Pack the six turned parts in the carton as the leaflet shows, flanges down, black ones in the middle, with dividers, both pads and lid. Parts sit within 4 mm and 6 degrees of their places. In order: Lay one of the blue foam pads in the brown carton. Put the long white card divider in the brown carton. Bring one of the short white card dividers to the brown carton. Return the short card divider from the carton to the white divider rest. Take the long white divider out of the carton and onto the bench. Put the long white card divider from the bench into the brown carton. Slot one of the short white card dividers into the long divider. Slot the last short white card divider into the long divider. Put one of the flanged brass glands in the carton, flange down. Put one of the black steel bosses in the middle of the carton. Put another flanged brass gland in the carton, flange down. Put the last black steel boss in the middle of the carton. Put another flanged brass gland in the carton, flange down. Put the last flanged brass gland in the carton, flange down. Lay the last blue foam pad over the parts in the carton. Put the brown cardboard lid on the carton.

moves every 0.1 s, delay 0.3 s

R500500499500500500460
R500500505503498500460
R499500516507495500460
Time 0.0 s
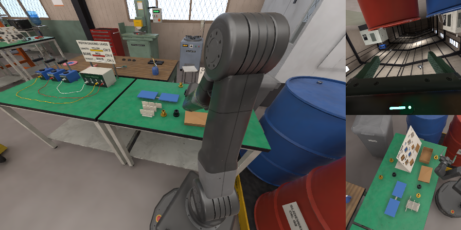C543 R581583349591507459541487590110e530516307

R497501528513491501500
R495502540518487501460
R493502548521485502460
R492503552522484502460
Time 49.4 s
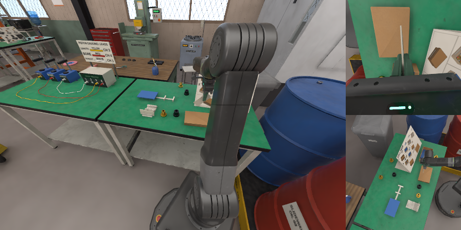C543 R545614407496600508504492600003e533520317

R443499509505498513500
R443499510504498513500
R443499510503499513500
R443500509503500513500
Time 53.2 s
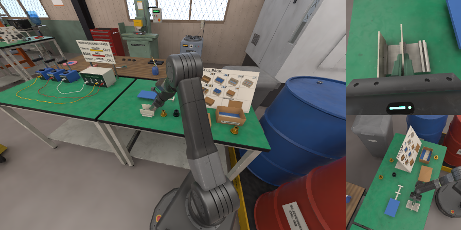C543 R456647421435575514521501598003e509541344

R500499499500500500514
R500499499500500500509
hold
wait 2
R501499499
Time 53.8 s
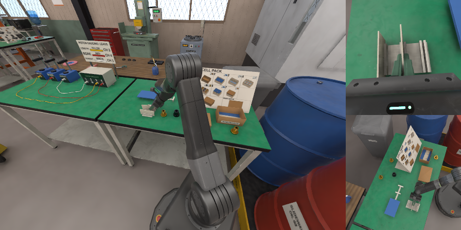C543 R456647421435575514521500598015e509541344

hold
hold
hold
hold
R500489499
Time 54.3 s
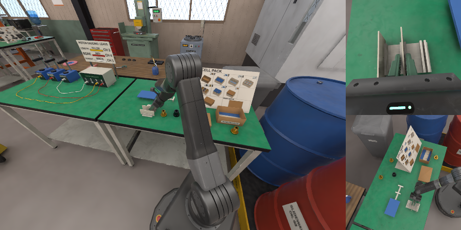C543 R456647421435575514521500598012e509541344

R500477499
R500468498
R503466498
R516470497501499498500
R532476495501499495540
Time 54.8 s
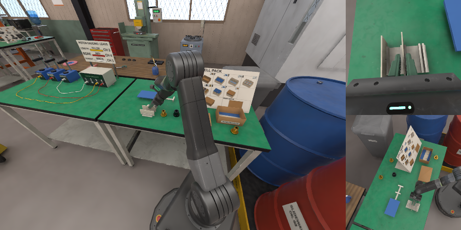C543 R456636421435575514521500598012e510537340

R544486492501499493540
R552496492501500492540
R555501491500500491540
R556501491500499491528
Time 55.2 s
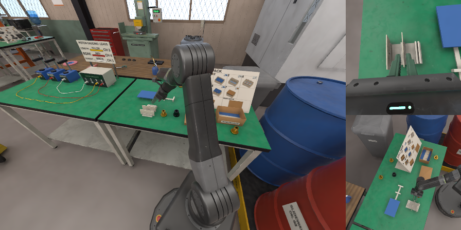C543 R468628420440579514520497598012e516531333

R556501491501499491500
R556502491500500491500
R556501491500500491500
R556501491500500492500
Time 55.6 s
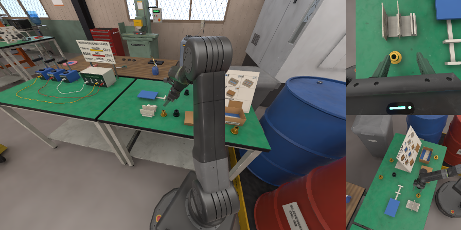C543 R493629416451586515519494598060e524527329

R556501490499500492500
R556501491499500491500
R556501491499501491500
R556500490498501492500
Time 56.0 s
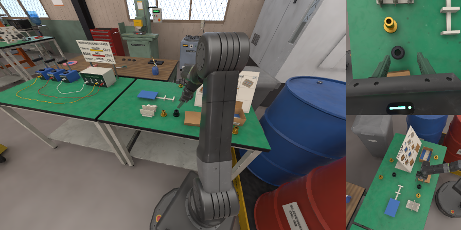C543 R517629413461591514518492598060e531525326

R556500490498501492500
R556500491498501492500
R555500491498501492500
R556501491498500492500
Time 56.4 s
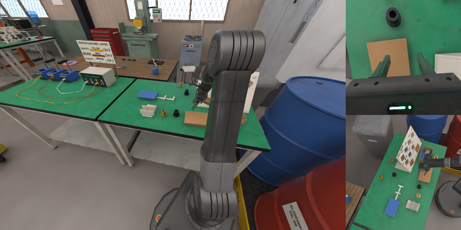C543 R545630408474596512518492598060e538524325

R556501490498501492500
R555501490497501492500
R555502490497501492500
R555504490496501492500
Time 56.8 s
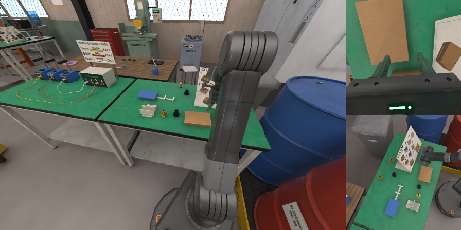C543 R566630405484598510519493598060e545525326

R552506490496501493500
R547507491496501494500
R535505493497500495500
R522504495498500497500
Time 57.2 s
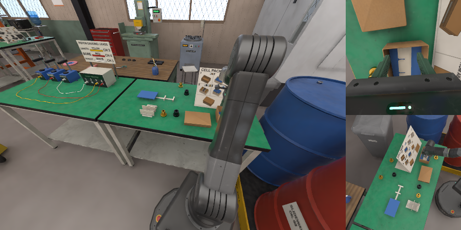C543 R590632401495600504519497598060e553528329

R510501498499500498500
R503500499
hold
hold
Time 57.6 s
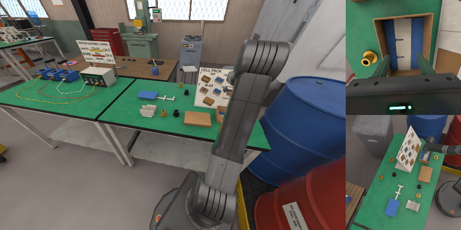C543 R601634399500600501519500598060e557530331

hold
hold
R499500499
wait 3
R500506499
R500513500
R500519500
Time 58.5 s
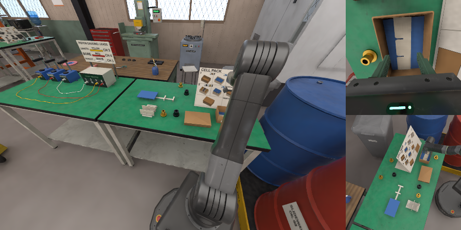C543 R601634399500600501519499598060e557530331

R499522499
R499522499
R500519499500500500500
R500514499
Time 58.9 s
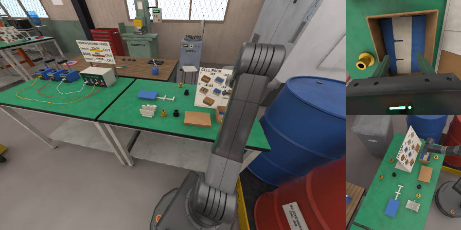C543 R601642400500600500519500598060e558533335

R500510499
hold
R500501499
hold
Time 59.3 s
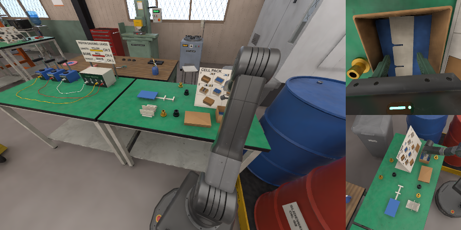C543 R601649399500600500519500598060e560535338

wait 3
R500500499
hold
R499501498
hold
R500500499
R500501500
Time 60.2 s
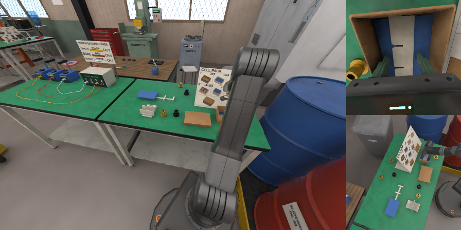C543 R601650399500600500519500598060e560535338

hold
R500501499
R500502499
hold
R500499499
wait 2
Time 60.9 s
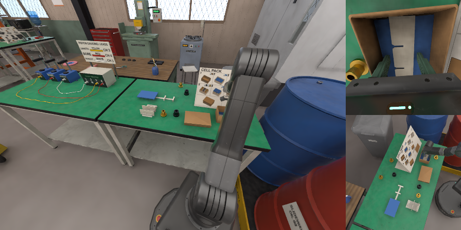C543 R601650399500600500519500598060e560536338

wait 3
R500499499500500500496
hold
R500500499500500500496
R499500499500500500505
R499499500500500500505
hold
hold
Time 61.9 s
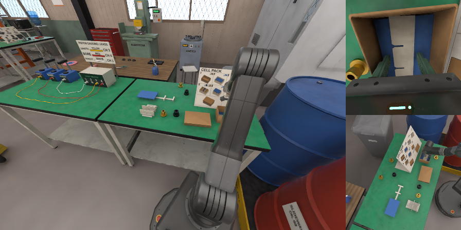C543 R601650399500600500519500598056e560536338

hold
R500499499500500500496
hold
R500500499500500500496
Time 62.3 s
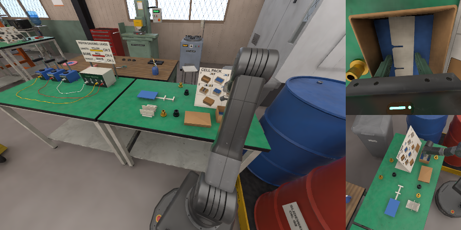C543 R601650399500600500519500598051e560536338

hold
R500500499500500500496
R500499499
R500496499500500500496
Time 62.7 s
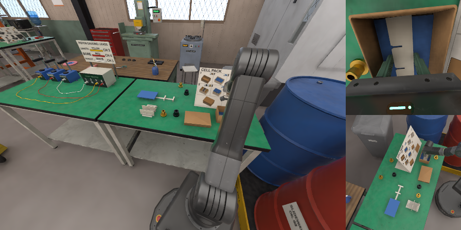C543 R601650400500600500519500598046e560536338

R500492498501500500505
R500487498
R500483499500500500500
R500480499
R500479499
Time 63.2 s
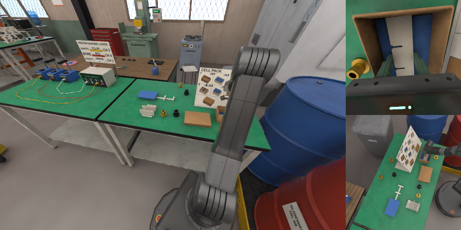C543 R601647399500600500519500598045e559534336

R500478499
R500478499
R500480499
R500483500
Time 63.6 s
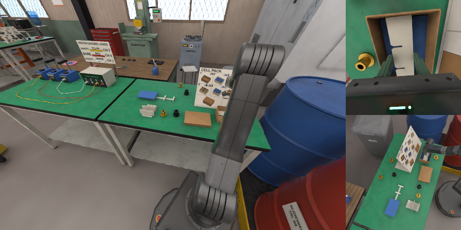C543 R601637399500600500519500598045e558531333

R499490499
hold
hold
hold
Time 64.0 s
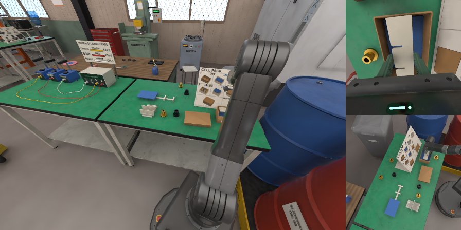C543 R601631399500600500519500598045e557530330

R490498497500501500500
R478496495
R464494492500501500500
R455494491500502500500
R451495490
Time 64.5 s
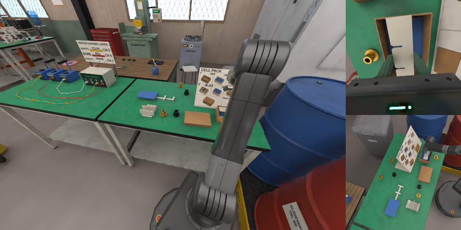C543 R596631398500600500520500598045e554528329

R449496489500501501500
R449496489500501501500
R449497489
R449497489
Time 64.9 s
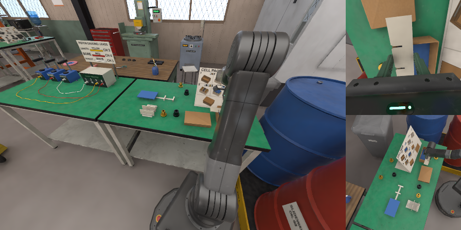C543 R576629394500600500522500597045e544522321

R448497489501500500500
R448498489502499501500
R449498490
R450498490501499501500
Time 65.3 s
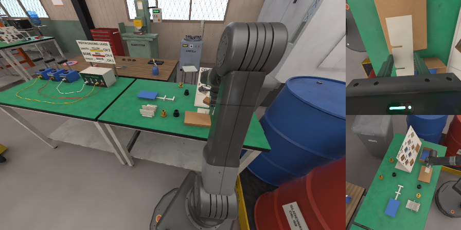C543 R556628391500600500523500597045e536519314

R449498490502498501500
R448498490503498502500
R449498489502499502500
R449499490502498502500
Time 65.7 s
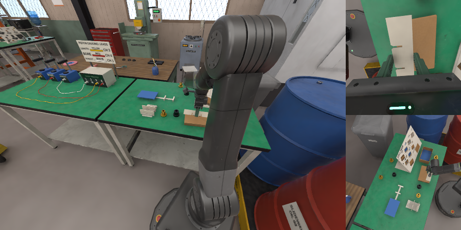C543 R530627386500600503521497598045e529517307

R449501490502498502500
R449505490501499502500
R450509490500499502500
R453516490499500501500
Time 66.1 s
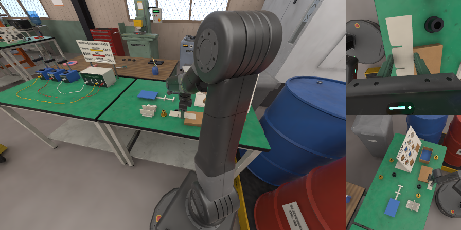C543 R510627382498600506519494598045e523516303

R457523491497501500500
R463528492496502499500
R470530493496503499500
R479524495498502499500
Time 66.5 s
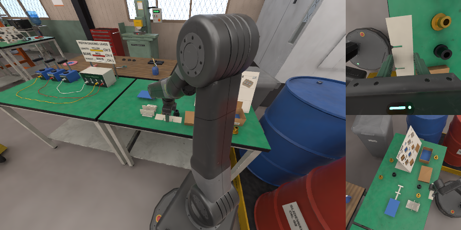C543 R488633377497600505519495598045e514518307

R487515497499501499500
R495507498499501500500
R499502499
hold
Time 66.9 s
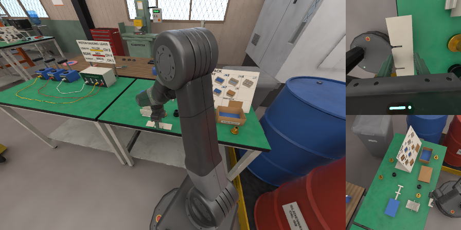C543 R476645375500600501522499598045e505523313

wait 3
R502499500
hold
hold
R501500499
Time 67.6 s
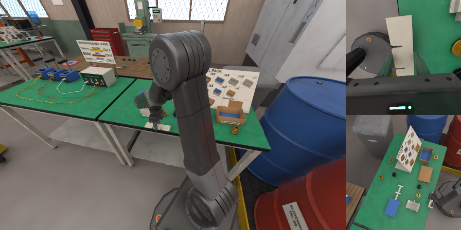C543 R476645375500600500522500597045e504523313

hold
R501501500
R501507501
R502513502
R502514502
R502512501
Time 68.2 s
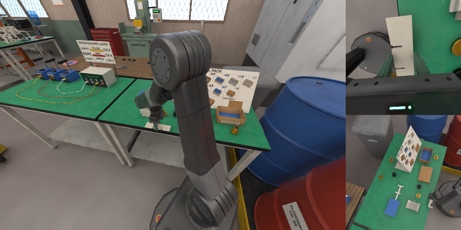C543 R476647375500600500522500597045e504524314

R501508500
R500505499
hold
R501500500
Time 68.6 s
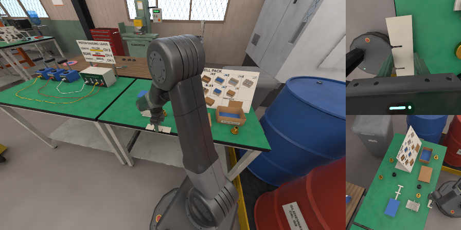C543 R476652376500600500522500597045e502526317

hold
hold
R500499499500500500515
hold
hold
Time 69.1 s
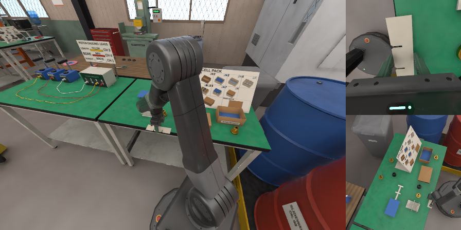C543 R476653376500600500522500597045e502526318

R501500500
hold
hold
hold
R501489499
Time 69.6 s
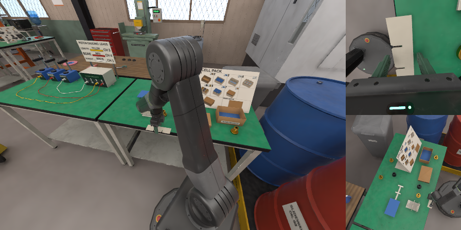C543 R476653376500600500522500597060e501526318

R501478499
R502473497501501497500
R502475495502502492496
R503485492504504485500
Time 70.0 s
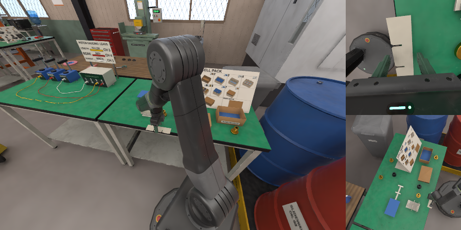C543 R476648376500600500522500597060e503525315

R505495489507506480496
R505500488510507478500
R505500489513506478496
R505501491515504478500
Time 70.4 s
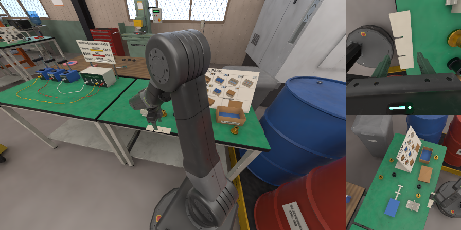C543 R478641372525597508528485595056e501523310

R505502492516503480500
R504502492518501482500
R503501492520499483500
R502501493521497485496
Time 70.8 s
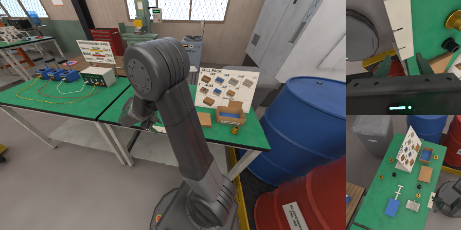C543 R480642368551582524525459588056e491527308

R502501495521495486500
R501502496522494488496
R500504498523492490500
R500506499522490492496
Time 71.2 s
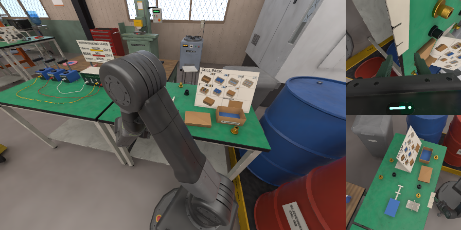C543 R480642366567556549508429570048e479533305

R500507500522489494500
R499507500521486497496
R498508499520484499500
R498510499518483503496
